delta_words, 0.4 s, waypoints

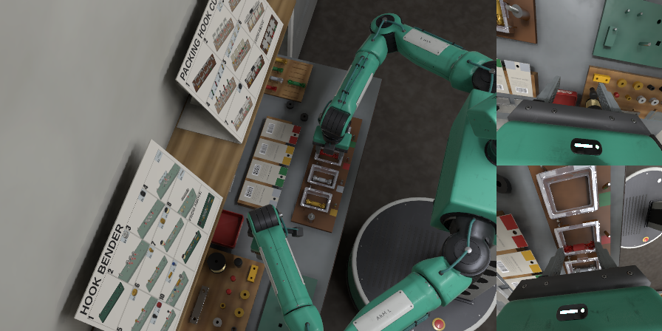R 190 1704 813, 0 100 0, 95 0 -30, 61. L -20 1637 492, 0 100 0, -30 0 -95, 74. Base. Camera 1755, -4 91 41, 100 4 0

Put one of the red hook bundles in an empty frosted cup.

R down 15 close 3 B500500500
